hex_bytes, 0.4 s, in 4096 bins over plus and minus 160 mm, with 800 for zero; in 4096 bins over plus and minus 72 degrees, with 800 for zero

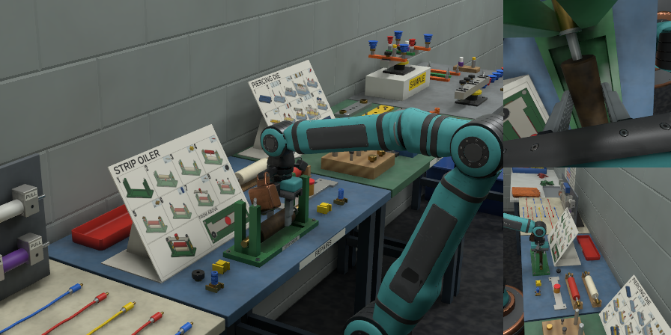R 77 854 1963, 0 100 0, 84 0 -54, 43. Base. Camera 1724, 0 34 94, 100 0 0

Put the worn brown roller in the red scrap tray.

8007FE585800800800B1F800800800
